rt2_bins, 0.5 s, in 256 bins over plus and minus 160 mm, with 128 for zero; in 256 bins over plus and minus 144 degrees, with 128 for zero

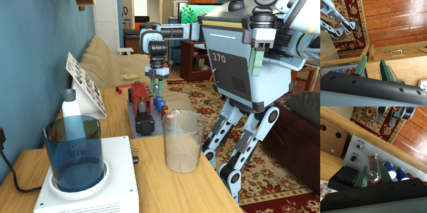R 432 -104 129, 0 0 -100, -45 89 0, 32. L 331 361 333, 0 0 -100, 57 82 0, 38. Base. Camera 869 819 496, -41 -82 -40, -90 44 1

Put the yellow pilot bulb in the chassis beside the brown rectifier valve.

0 128 128 133 128 128 128 156 128 128 128 128 128 128 167 128 128 128
